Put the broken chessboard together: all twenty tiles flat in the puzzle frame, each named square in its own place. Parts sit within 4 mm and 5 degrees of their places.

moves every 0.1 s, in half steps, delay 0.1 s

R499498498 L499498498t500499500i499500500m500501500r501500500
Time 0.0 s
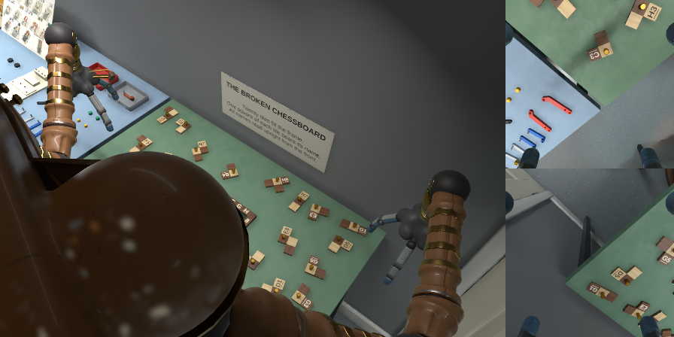C550 R612744380500600500423500563195t500390679i609500679m500609679r391500679e566669286 L366735500500600500578500437196t500610679i610500679m500390679r390500679e379699403

R497502495500508500500t500506500i494500500m500494500r506500500 L504504495t500494500i494500500m500506500r506500500
R494506492500518500500t500512500i489500500m500489500r511500500 L513516491t500488500i488500500m500512500r512500500
R491512487500536500500t500511500i489500500m500489500r511500500 L527526483t500489500i488500500m500512500r512500500
R487514480500558500500t500509500i489500500m500489500r511500500 L541530476500498500500t500491500i489500500m500511500r511500500
R482516475500576500500t500506500i489500500m500489500r511500500 L554530469t500494500i489500500m500511500r511500500
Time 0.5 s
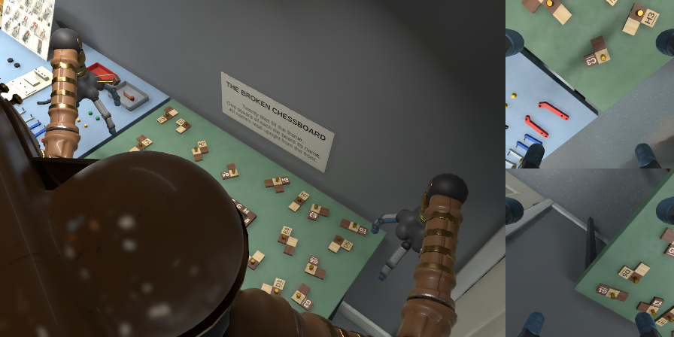C550 R610747378500600500443500582174t500403679i597500679m500597679r403500679e562673285 L372741497500600499578500438173t500597679i596500679m500404679r404500679e382701398

R481516472500588500500t500505500i489500500m500489500r511500500 L564530464502498499500t500495500i489500500m500511500r511500500
R478516471500594500500t500505500i489500500m500489500r511500500e455542492 L568528462502496499500t500495500i489500500m500511500r511500500
R477514469499596498500t500507500i489500500m500489500r511500500e454540495 L568526462t500493500i489500500m500511500r511500500
R478510471499596498500t500508500i489500500m500489500r511500500e450540499 L569522463500498500500t500492500i489500500m500511500r511500500
R478508471500596500500t500508500i489500500m500489500r511500500e447540503 L569518463t500491500i488500500m500512500r512500500
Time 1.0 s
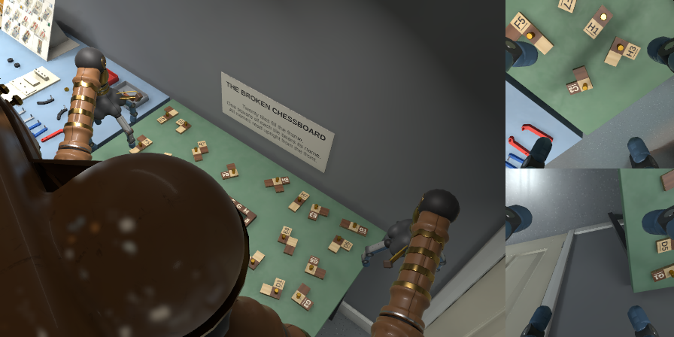C550 R605751370500600500530500595147t500413679i580500679m500580679r420500679e548686282 L391748487500600500580501440146t500586679i579500679m500421679r421500679e387705387

R478508471500596500500t500508500i489500500m500489500r511500500e446536506 L569516463499498498500t500491500i488500500m500512500r512500500
R477506469498596501500t500509500i489500500m500489500r511500500e447534508 L568514462499496498500t500491500i488500500m500512500r512500500
R477504469498594501500t500509500i488500500m500488500r512500500e448530509 L568510462t500491500i488500500m500512500r512500500
R478504471497594499500t500509500i488500500m500488500r512500500e448528509 L569508463500498500500t500491500i488500500m500512500r512500500
R478504471497596499500t500509500i488500500m500488500r512500500e449526511 L569506463t500490500i488500500m500512500r512500500
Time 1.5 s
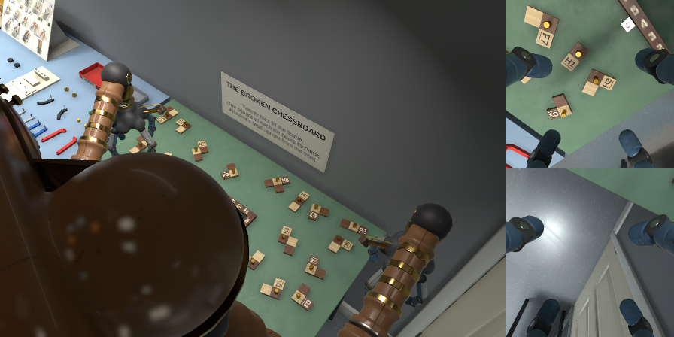C550 R599753362500600500594500533117t500427679i563500679m500563679r437500679e531696283 L411752477499600500581501442115t500572679i562500679m500438679r438500679e390707378

R476504472500596500500t500511500i487500500m500487500r513500500e451524510 L568506462499498498500t500488500i488500500m500512500r512500500
R476502472500596500500t500512500i487500500m500487500r513500500e453520509 L569504463499496498500t500488500i487500500m500512500r513500500
R478500471497596499500t500512500i487500500m500487500r513500500e456518510 L569504463t500488500i487500500m500513500r513500500
R478500471497594499500t500513500i487500500m500487500r513500500e457516509 L568504462501498497500t500487500i487500500m500513500r513500500
R478500471500596500500t500513500i487500500m500487500r513500500e458514506 L568502462501498497500t500487500i487500500m500513500r513500500
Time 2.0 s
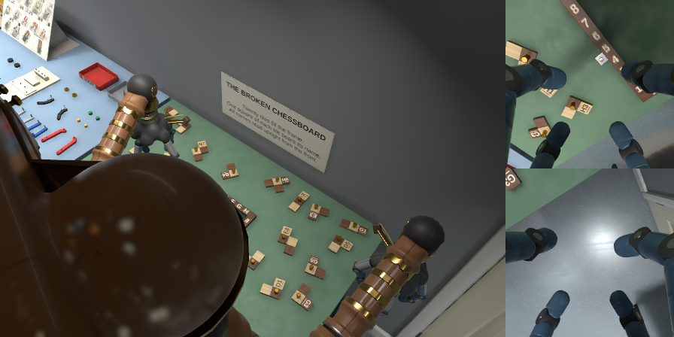C550 R593753354500600500583500444081t500444679i545500679m500545679r455500679e517703285 L430753467500600500583500444078t500554679i543500679m500456679r457500679e392708373

R477500469500596500500t500513499i487500499m500487499r513500499 L569500463500498500500t500487500i487500500m500513500r513500500
R477500469498596501500t500513499i486500499m500486499r514500499 L569500463500498500500t500487500i487500500m500513500r513500500
R479500473498588501500t500513500i487500500m500487500r513500500 L564500466499498498500t500487499i487500499m500513499r513500499
R481498476498578501500t500512500i490500500m500490500r510500500 L554498469499498498500t500487499i493500499m500507499r507500499
R484498483499562498500t500511500 L541498476499498498500t500487499i494500499m500506499r506500499
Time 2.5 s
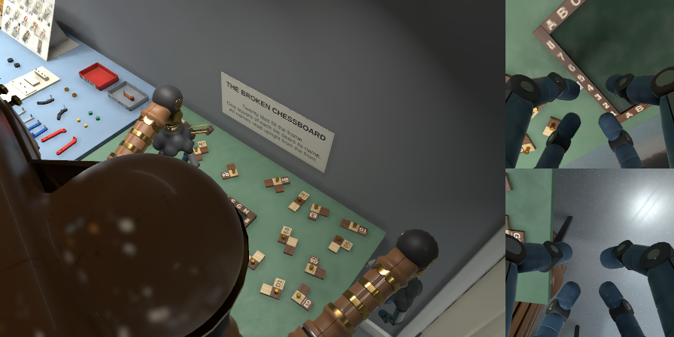C550 R587754347499600500510500401042t500465679i526500679m500526679r474500679e505706287 L448754457499600500584501446040t500533679i525500679m500474679r475500679e394708372

R489498488499542498500t500512500 L527498483t500494500i499500499m500501499r501500499
R494498492500522500500t500504499i492500497m500492497r508500497 L513500491t500495497i486500494m500514494r514500494
Rt500511494i480500490m500480490r520500490 Lt500499500i499500500m500501500r501500500
Rt500503500i501500500m500501500r499500500 Lt500497499i497500499m500503499r503500499
Rt500507498i495500497m500495497r505500497 Lt500489495i489500493m500511493r511500493
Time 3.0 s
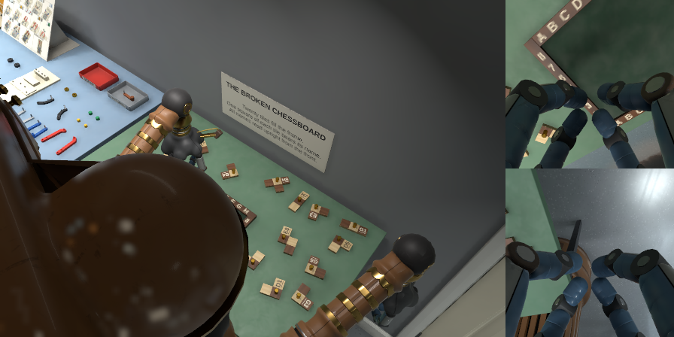C550 R586754345500600500490500401014t500479676i512500674m500512674r488500674e502706287 L452754455500600500585500447025t500525678i519500677m500480677r481500677e394707372

Rt500495503i511500505m500510505r489500505 L499498498t500500501i503500502m500497502r497500502
Rt500499500i503500501m500503501r497500501 Lt500502501i501500501m500499501r499500501
Rt500498502i507500503m500507503r493500503 Lt500497499i493500497m500507497r507500497
R496496497i504500502 L497498499t500501502i505500503m500495503r495500503
Lt500498499i498500499m500502499r502500499
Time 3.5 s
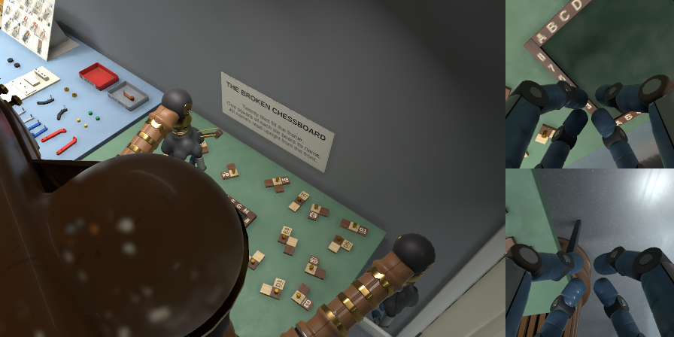C550 R586753345500600500490500400024t500477678i521500678m500521678r479500678e502706287 L452754455500600500585500447013t500519676i513500674m500487674r487500674e394707372

L497498499t500494497i493500496m500507496r507500496
Rr499500501 Lt500502501i506500502m500494502r494500502
Lm500492504
B500501500
Lt500502502 B502508500
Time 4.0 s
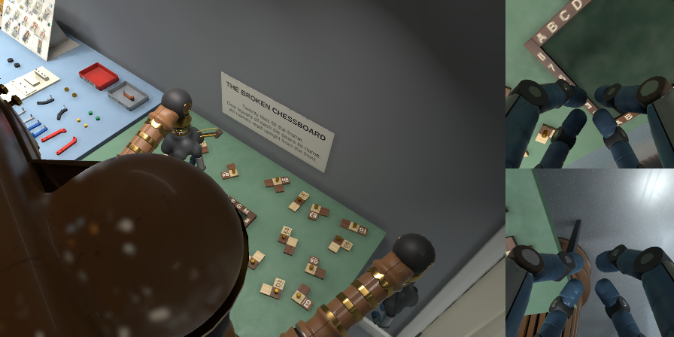C550 R586753345500600500490500400025t500478679i523500679m500522678r477500679e502706287 L452753455500600500585500447024t500523678i521500678m500479678r479500678e394707372

Lt500500501 B506519500
L495500503 B511532500
B514543500
B517552500
B518557500
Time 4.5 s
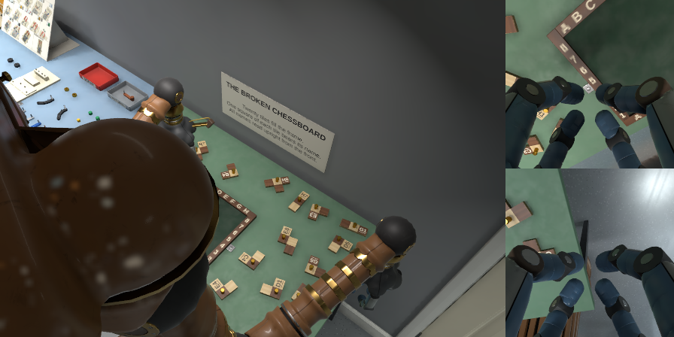C550 R575753362500600500490500400025t500478679i523500679m500522678r477500679e491706304 L442753472500600500585500447026t500523679i522500678m500478679r478500678e383707389

B519558500
B518556501
B516552501
B514545500
B512535500
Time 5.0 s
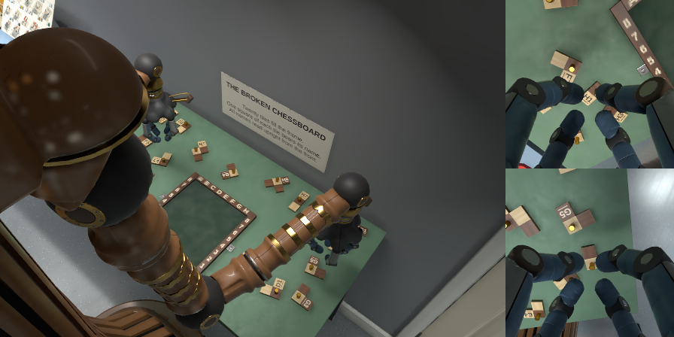C550 R558753389500600500490500400025t500478679i523500679m500522678r477500679e474706330 L424754498500600500585500447026t500523679i522500678m500478679r478500678e366708415

B508523500
B503511500
hold
hold
hold
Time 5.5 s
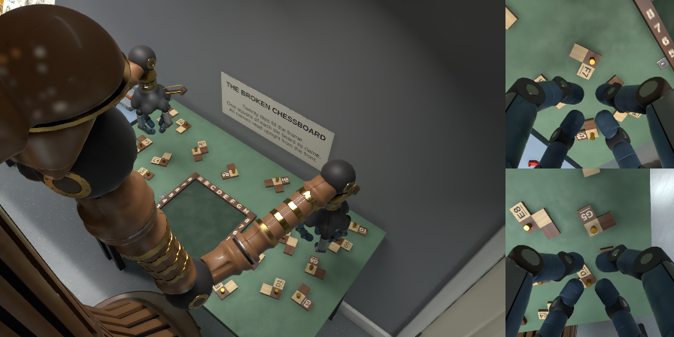C550 R555753393500600500490500400025t500478679i523500679m500522678r477500679e470706336 L421753503500600500585500447026t500523679i522500678m500478679r478500678e362708420

hold
hold
hold
hold
hold
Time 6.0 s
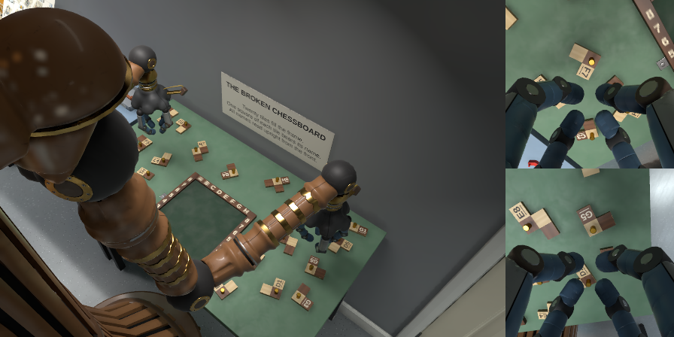C550 R554753394500600500490500400025t500478679i523500679m500522678r477500679e471706336 L421753504500600500585500447026t500523679i522500678m500478679r478500678e363707420

hold
R499500498 L499500498
R497510499e504510500 L497510499e503510505
R497524499e504524500 L497524499e502526504
R497536499e504536500 L497538499e500536504
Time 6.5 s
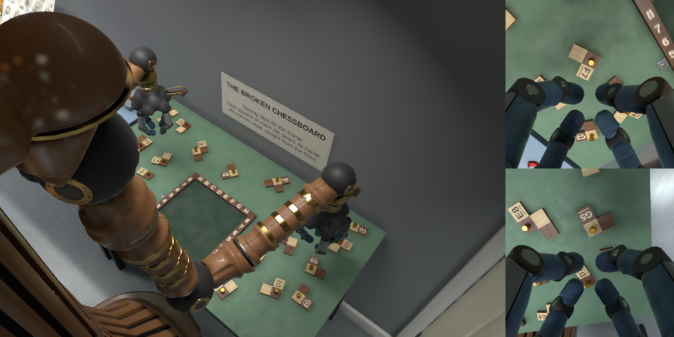C550 R554756393500600500490500400025t500478679i523500679m500522678r477500679e470709336 L421756503500600500585500447026t500523679i522500678m500478679r478500678e363710420

R500544500e503540501 L498546501e500540504
R500548500e503540501 L499548498e501542502
R497542499e503540501 L499542498e501540502
R496538497e503540501 L497538499e502540504
R497540499e503540501 L497540499e502540504
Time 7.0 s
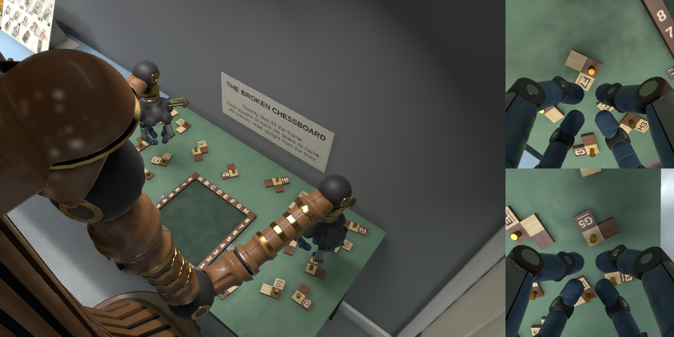C550 R554769394500600500490500400025t500478679i523500679m500522678r477500679e470720336 L421769503500600500585500447026t500523679i522500678m500478679r478500678e362721420

R499538498e504540500 L499540498e502540504
R499536498e506540499 L497536499e500540504
R499538498e504540500 L497538499e500540504
R499540498e504540503 L499540498e502540504
R497538499e503540501 L499540498e502540504
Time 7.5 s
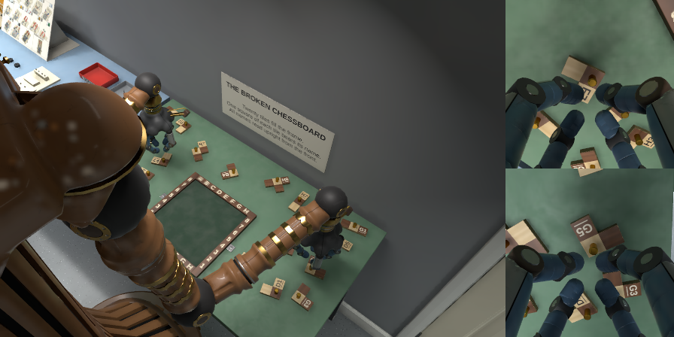C550 R554780393500600500490500400025t500478679i523500679m500522678r477500679e470732336 L421780503500600500585500447026t500523679i522500678m500478679r478500678e362733420

R497532499e506540499 L497532499e503540505
R497520499e509534500 L497520499e502534508
hold
hold
hold
